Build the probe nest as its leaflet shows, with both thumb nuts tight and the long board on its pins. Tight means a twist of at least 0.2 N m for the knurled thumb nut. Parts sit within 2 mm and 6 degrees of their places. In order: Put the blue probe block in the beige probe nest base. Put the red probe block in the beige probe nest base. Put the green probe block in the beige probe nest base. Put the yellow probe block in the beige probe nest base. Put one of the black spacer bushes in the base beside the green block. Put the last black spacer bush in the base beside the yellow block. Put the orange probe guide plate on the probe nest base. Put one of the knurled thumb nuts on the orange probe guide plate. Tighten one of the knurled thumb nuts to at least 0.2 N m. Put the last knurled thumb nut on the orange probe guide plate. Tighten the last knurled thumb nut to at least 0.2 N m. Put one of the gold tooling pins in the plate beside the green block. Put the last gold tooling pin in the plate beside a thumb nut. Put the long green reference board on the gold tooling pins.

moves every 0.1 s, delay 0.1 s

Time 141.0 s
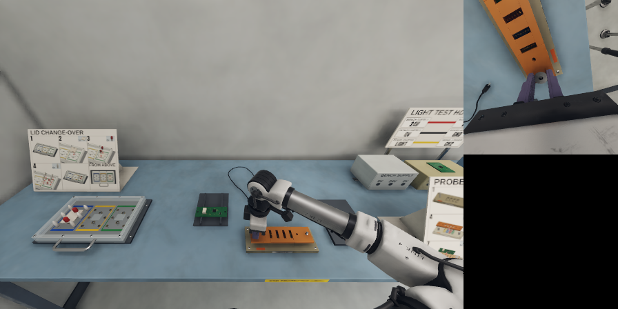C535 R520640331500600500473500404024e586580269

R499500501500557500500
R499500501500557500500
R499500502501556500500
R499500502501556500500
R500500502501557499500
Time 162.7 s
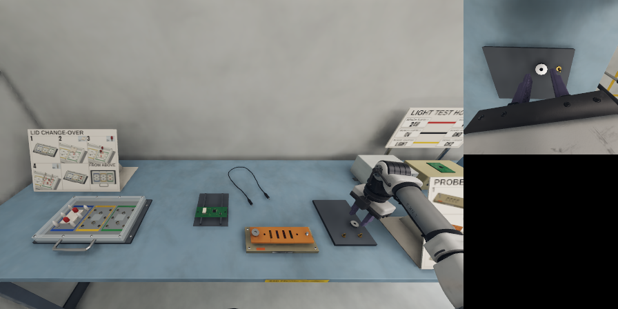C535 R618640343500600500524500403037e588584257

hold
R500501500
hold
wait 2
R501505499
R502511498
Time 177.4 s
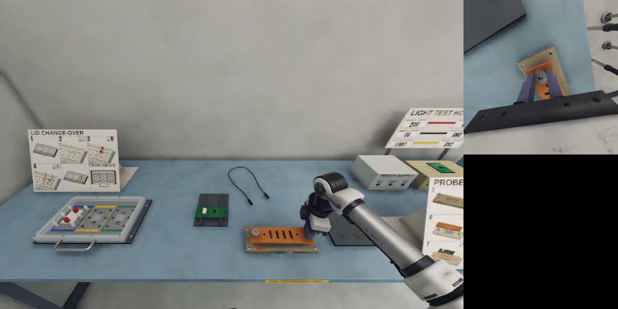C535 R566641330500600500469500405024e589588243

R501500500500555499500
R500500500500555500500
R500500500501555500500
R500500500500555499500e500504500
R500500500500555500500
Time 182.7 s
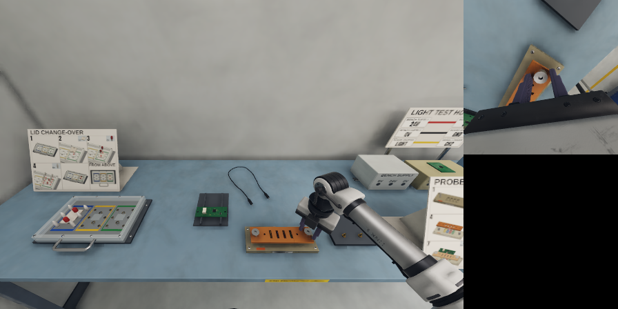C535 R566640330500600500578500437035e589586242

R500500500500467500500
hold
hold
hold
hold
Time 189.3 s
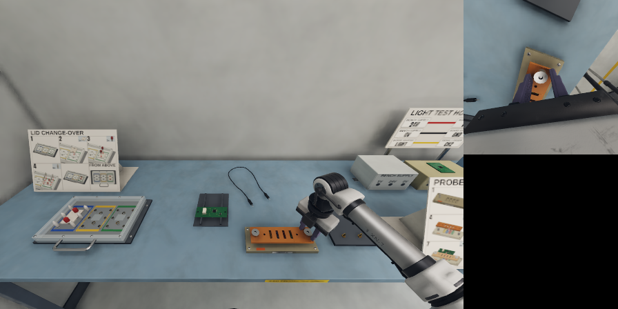C535 R566641330500600500562500422035e589587242

R500500500499447500479
R500500500500467500500
R501500500500488500500
hold
hold
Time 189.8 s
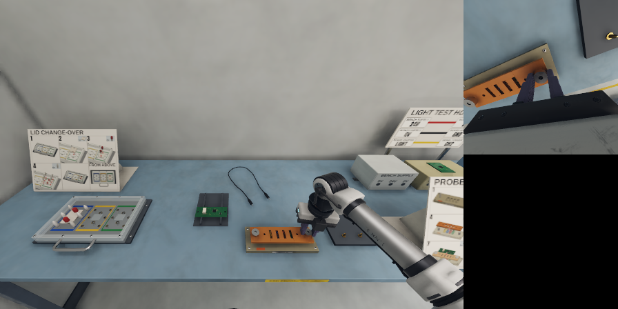C535 R566641330500600500598500483024e589586242

R500500500
R500500500500504500500
R500500500500524500500
R500500500500545500500e500502500
R500500500500554500500
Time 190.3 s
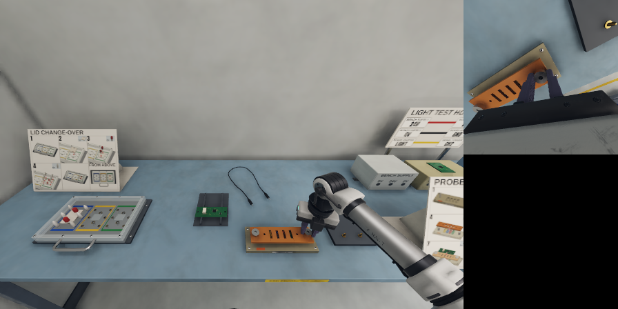C535 R566641330500600500591500459024e589586242

R500500500500556500500e500505499
R500500500500557500500
R500500500500557500500
R500500500500556500500
R500500500500556500500
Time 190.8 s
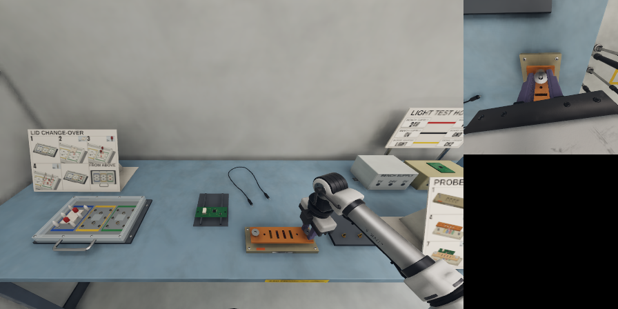C535 R566641330500600500510500401024e589588243

R500500500500557500500e500504499
R500500500500557500500
R500500500500557499500
R500500500500557499500
R500500500500556500500e500505499
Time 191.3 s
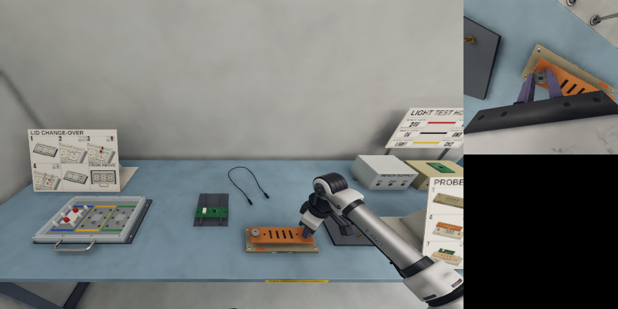C535 R566641330500600500418500442024e589588243

R500500500500556500500
R500500500500557500500
R500500500500557500500
R500500500500556499500
R500500500500556499500e500506499
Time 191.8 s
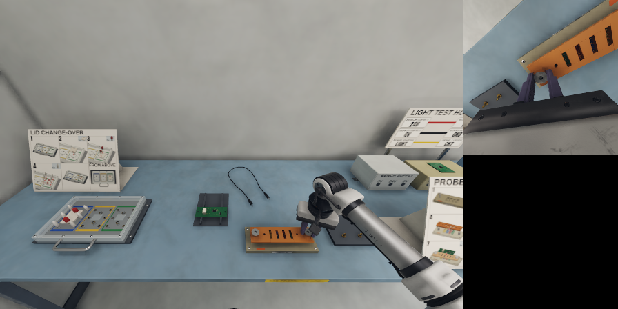C535 R566641330500600500410500543024e589589243

R500500500500557500500
R500500500500557500500
R500500500500557500500
R500500500500557500500
R500500500500556499500e500505499
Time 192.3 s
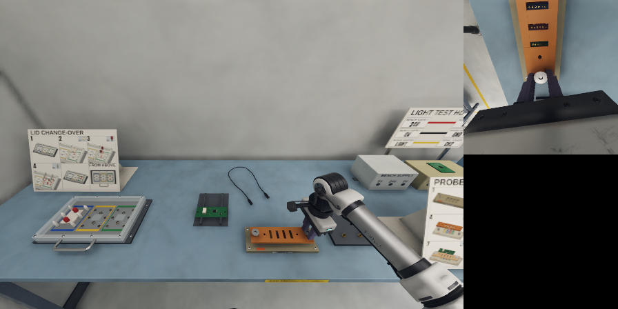C535 R566641330500600500493500600024e589591243

R500500500500556499500
R500500500500557500500
R500500500500553500500
R500500500500533500500
R500500500500512500500
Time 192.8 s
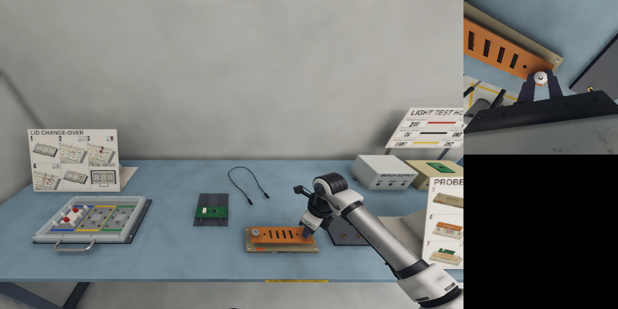C535 R566641330500600500579500561024e588593243

hold
hold
R500500500500500500515
R500500500500500500511
hold
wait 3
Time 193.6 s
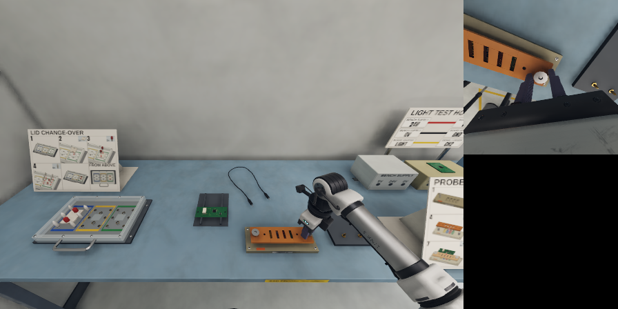C535 R566641330500600500582500557035e588593243

R500500500500496500500
R500500500500476500500
R500500500500455500500
R500500500500445500500e500499500
R500500500500443500500
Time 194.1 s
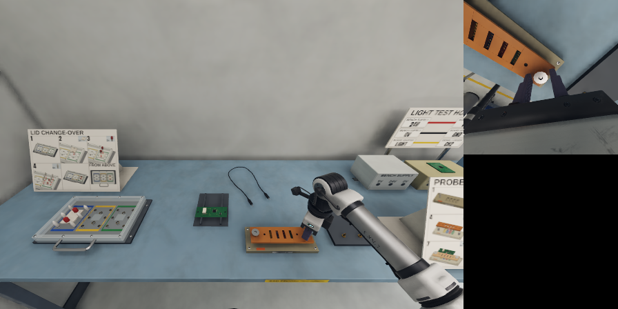C535 R566641330500600500558500581035e588592243

R500500500500443500500
R500499500500443500500
R500500500500442500500
R500500500500442500500e500499500
R500500500500443500500
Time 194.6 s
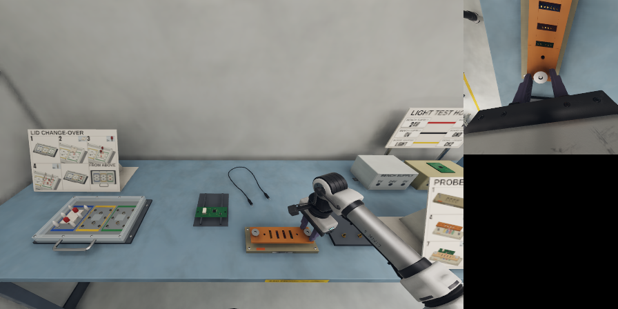C535 R566641330500600500456500590035e589590243

R500500500500443500500
R500500499500443500500
R500500499500443500500
R500500500500443500500e500499500
R500500501500443500500
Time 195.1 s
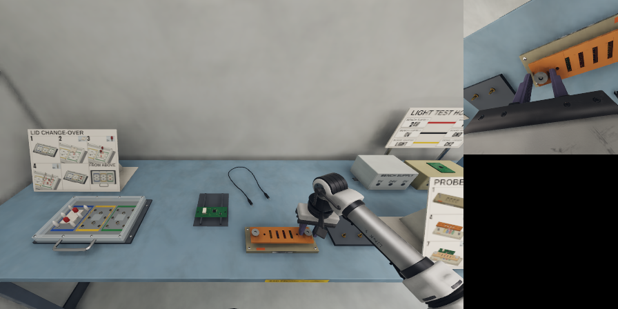C535 R566641330500600500400500505035e589589242

R500500501500442500500
R500500500499442500500e500500501
R500500499499443500500
R500500500500443500500
R500500500500443500500
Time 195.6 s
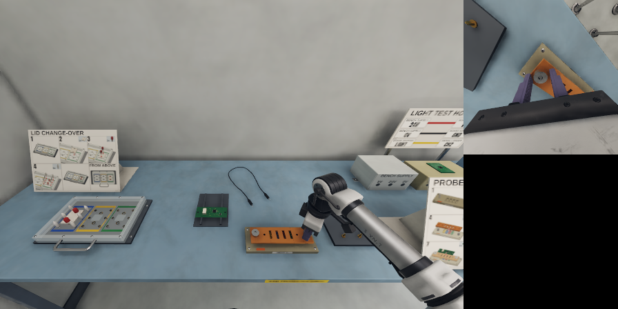C535 R566642330500600500448500415035e589589243

R500500500500443500500
R500500500500443500500e500502499
R500500500499446500479
R500500500499466500500
hold
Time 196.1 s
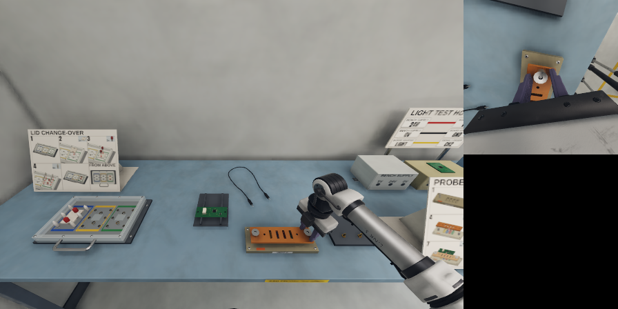C535 R566641330500600500548500412035e589587243

hold
R501500500500500500500
hold
R500500500500504500500
R500500500500523500500
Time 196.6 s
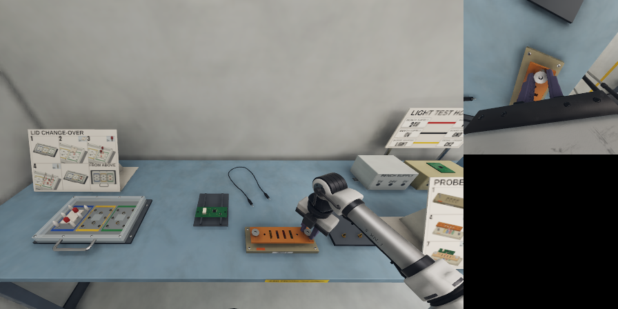C535 R566641330500600500557500418024e589587243

R500500500500544500500
R500500500500554500500
R501500500501555500500e500503498
R501500500501555500500
R501500500500556500500
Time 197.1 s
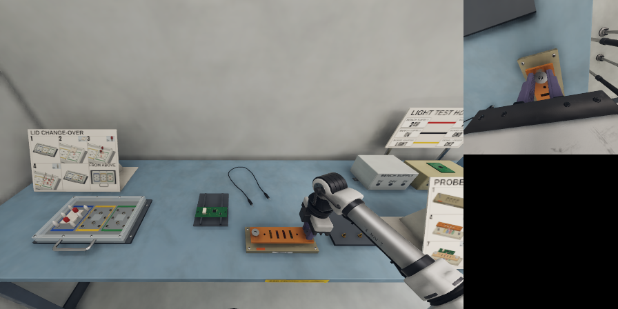C535 R566641330500600500486500401024e589587243

R500500500500556500500e500503499
R500500500500556500500
R500500500500556499500
R500500500500556499500e500504500
R500500500500555499500
